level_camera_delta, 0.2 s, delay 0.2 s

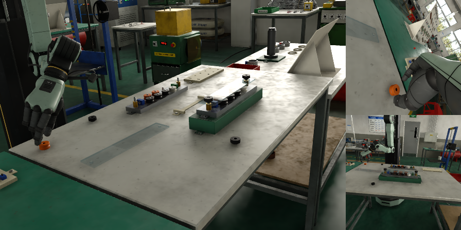R -396 393 893, -34 94 -4, -6 -7 -100, 27, tips 19 24 149, 20 88 150, 8 52 90, -13 48 79. Base. Camera 435, -2 37 93, 100 6 0

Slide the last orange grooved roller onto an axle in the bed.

R497517500500500500501t500500500i500500500m500499499r500500499 B500500500
